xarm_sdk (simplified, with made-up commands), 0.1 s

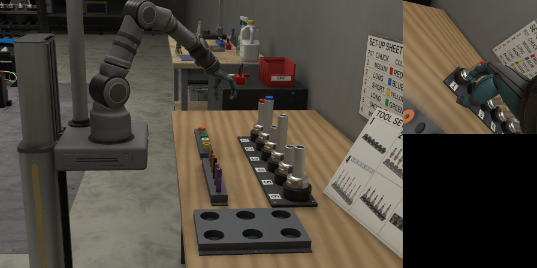R 468 287 183, 0 0 -100, 100 7 0, 43, tips 13 11 104, 20 67 105, 5 67 105. Base. Camera 211 -1543 616, 9 95 -30, 100 -9 2
arm.set_servo_cartesian([468.0, 287.3, 183.2, 179.8, 0.1, 93.8])
arm.set_gripper_position(459)
arm.move_thumb(12.7, 11.2, 104.5)
arm.move_index(19.8, 67.1, 105.4)
arm.move_middle(5.3, 67.5, 105.2)
base.move(0.0, 0.0, 0.0)

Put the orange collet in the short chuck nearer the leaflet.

arm.set_servo_cartesian([422.4, 309.7, 145.7, 179.9, 0.2, 93.0])
arm.set_gripper_position(460)
arm.move_thumb(12.4, 10.4, 105.0)
arm.move_index(19.8, 67.3, 105.5)
arm.move_middle(5.2, 68.3, 105.5)
